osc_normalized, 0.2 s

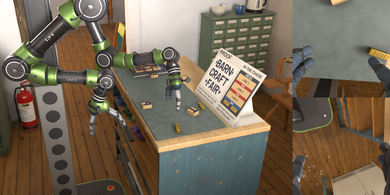R 108 -226 96, 27 -3 -96, 96 -11 27, 126, tips 0 -75 146, 12 74 147, -12 74 147. L 465 -111 103, -2 1 -100, 1 -100 -1, 96, tips 0 57 146, 12 -56 147, -12 -56 146. Base. Camera -68 -1429 876, 25 85 -47, 96 -29 -1

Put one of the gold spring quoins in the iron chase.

[0.000, -0.002, -0.001, 0.000, 0.000, 0.000, -1.00, 0.000, 0.000, 0.000, 0.000, 0.000, 0.000, 0.000, 0.000, 0.000, -0.052, -0.290, -0.050, 0.006, -0.018, -0.185, -0.52, 0.000, 0.000, 0.000, 0.000, 0.000, 0.000, 0.000, 0.000, 0.000, 0.000, 0.000, 0.000]
